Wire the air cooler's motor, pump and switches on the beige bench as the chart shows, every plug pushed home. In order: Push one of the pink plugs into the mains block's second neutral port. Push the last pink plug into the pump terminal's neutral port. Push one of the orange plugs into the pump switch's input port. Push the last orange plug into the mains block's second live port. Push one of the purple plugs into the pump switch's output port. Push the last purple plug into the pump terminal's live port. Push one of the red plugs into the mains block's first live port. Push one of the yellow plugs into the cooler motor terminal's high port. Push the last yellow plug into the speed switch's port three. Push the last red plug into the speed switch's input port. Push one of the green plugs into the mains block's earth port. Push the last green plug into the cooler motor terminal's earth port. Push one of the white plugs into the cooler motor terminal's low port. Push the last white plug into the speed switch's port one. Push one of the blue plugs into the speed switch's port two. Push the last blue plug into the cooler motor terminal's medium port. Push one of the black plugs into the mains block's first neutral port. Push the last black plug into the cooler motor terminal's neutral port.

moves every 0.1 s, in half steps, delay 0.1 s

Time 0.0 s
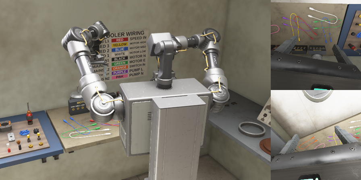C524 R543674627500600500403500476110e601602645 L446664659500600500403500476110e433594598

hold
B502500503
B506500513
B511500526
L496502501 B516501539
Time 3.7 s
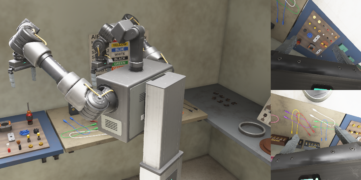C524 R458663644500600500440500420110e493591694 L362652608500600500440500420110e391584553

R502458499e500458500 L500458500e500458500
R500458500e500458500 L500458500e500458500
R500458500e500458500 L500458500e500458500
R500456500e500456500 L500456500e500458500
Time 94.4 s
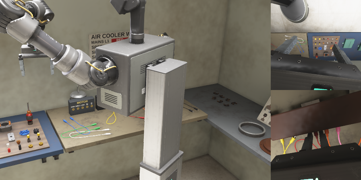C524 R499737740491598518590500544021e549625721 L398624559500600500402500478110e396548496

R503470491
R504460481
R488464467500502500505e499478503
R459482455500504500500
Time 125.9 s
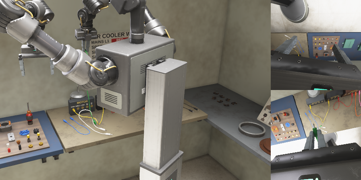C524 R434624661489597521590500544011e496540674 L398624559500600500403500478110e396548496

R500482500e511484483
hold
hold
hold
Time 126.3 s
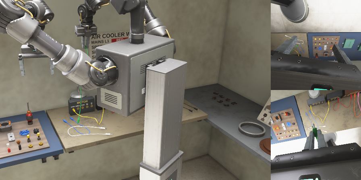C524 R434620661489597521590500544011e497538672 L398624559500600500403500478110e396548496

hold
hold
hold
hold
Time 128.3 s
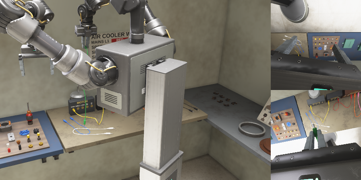C524 R434620661489597521590500544011e497538672 L398624559500600500403500478110e396548496

hold
hold
hold
hold
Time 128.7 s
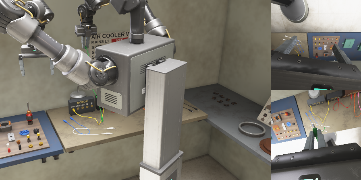C524 R434620661489597521590500544011e497538672 L398624559500600500403500478110e396548496

hold
hold
hold
hold
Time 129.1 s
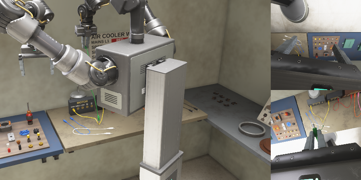C524 R434620661489597521590500544011e497538672 L398624559500600500403500478110e396548496

hold
hold
hold
hold
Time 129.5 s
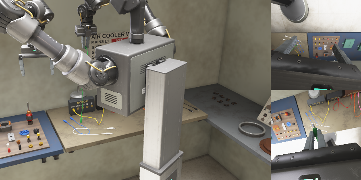C524 R434620661489597521590500544011e497538672 L398624559500600500403500478110e396548496

hold
hold
hold
hold
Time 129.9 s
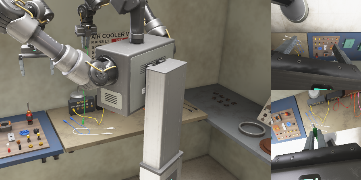C524 R434620661489597521590500544011e497538672 L398624559500600500403500478110e396548496

hold
hold
hold
hold
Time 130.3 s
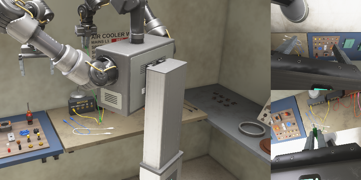C524 R434620661489597521590500544011e497538672 L398624559500600500403500478110e396548496

hold
hold
hold
hold
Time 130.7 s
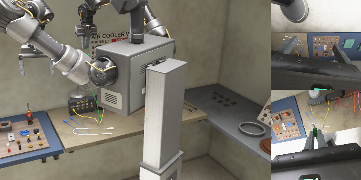C524 R434620661489597521590500544011e497538672 L398624559500600500403500478110e396548496

hold
hold
hold
hold
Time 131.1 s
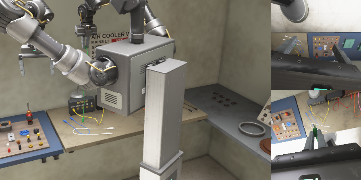C524 R434620661489597521590500544011e497538672 L398624559500600500403500478110e396548496

hold
hold
hold
hold
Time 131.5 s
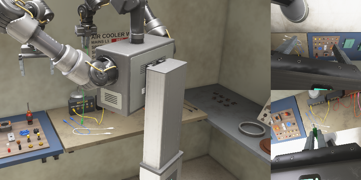C524 R434620661489597521590500544011e497538672 L398624559500600500403500478110e396548496

hold
hold
hold
hold
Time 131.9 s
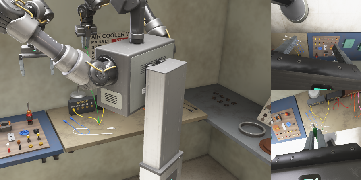C524 R434620661489597521590500544011e497538672 L398624559500600500403500478110e396548496

hold
R503500501
R505500504
R513498508
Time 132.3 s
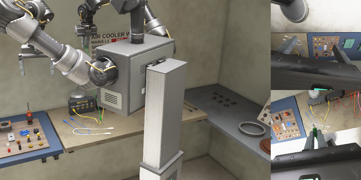C524 R434621661489597521590500544011e498538672 L398624559500600500403500478110e396548496

R524498515
R540498524
R555500533
R570500545
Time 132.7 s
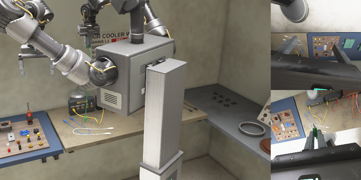C524 R440620665489597522590500544011e505538678 L397624559500600500403500478110e396548496

R581500555e580500543
R592500562
R601502561
R599508557
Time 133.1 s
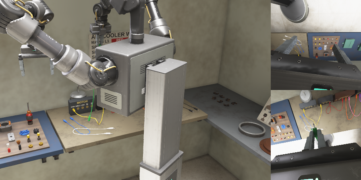C524 R457620677489597521590501544011e523539688 L398624559500600500402500478110e396548496

R595518558e597526542
R581542552e578534543
R567562545
R551576534
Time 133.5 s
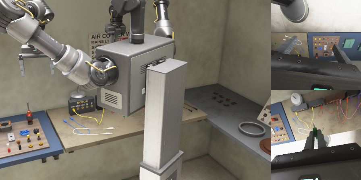C524 R476627689489597521590501544011e540547698 L398624559500600500403500478110e396548496

R536578527
R523574521
R515570519503500501500
R512584526506500501500e487548532
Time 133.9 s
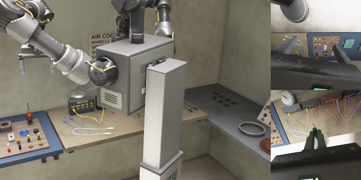C524 R482643694489597521590500544011e541557706 L398624559500600500403500478110e396548496

R512606533507500503500e483564540
R513626539507500503500e480582546
R514638541508500505500e481600548
R514644543508500505500
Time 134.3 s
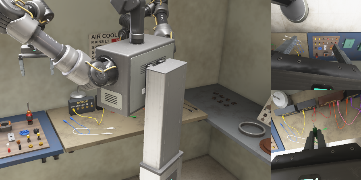C524 R485666701488596525590499544011e537574715 L398624559500600500403500478110e396548496

R511646543508500505500e501632542
R513648542508500505500e512632533
R516648540509500506500e519624521
R516648540509500506500e529622512
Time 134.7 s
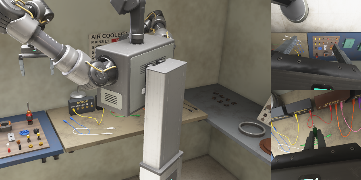C524 R487696710486594530590499544011e537600722 L398624559500600500403500478110e396548496

R513644539508500505500e533622503
R511630538508500505500e541612497
R508612535506500506500e541596490
R507574526505500504500e534566490
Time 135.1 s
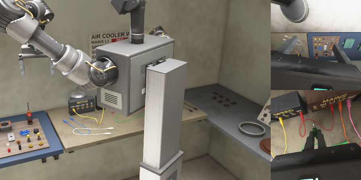C524 R490725718484592535590499544011e544623722 L398624559500600500403500478110e396548496

R504540514e517534494
R500514504
R498504501
hold
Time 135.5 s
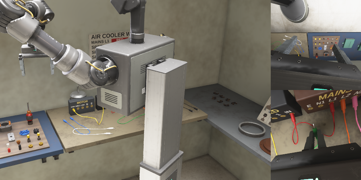C524 R491733721482591536590500544011e546627721 L398624559500600500403500478110e396548496

hold
hold
R498504504491500497500
R494508509483500492500
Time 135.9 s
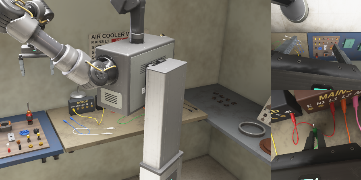C524 R491734721483592534590500544011e546627721 L398624559500600500402500478110e396548496

R490514518472500487500
R489516524466498484500
R487514528466500484500
R489510526474500486500
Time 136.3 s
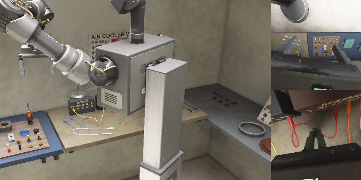C524 R488737725493599513590500545011e539626721 L398624559500600500403500478110e396548496

R489506524486500493500
R490500518493500497500
R492498517
R494498516
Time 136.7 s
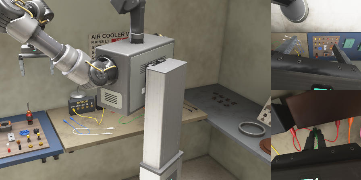C524 R486737730497600506590500544011e534627721 L398624559500600500402500478110e396548496

R494500516
R492502517
R491500520
R490500525
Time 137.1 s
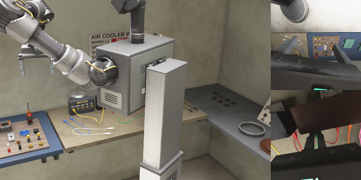C524 R485737732497600506589500545011e532627721 L398624558500600500403500478110e396548496

R491502523
R489502524
R491502520
R495502515
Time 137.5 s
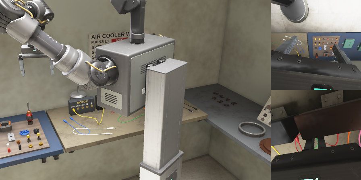C524 R484737734498600504589500545011e530627720 L398624558500600500402500478110e396548496

R499502506
R502500496
R504500495
hold
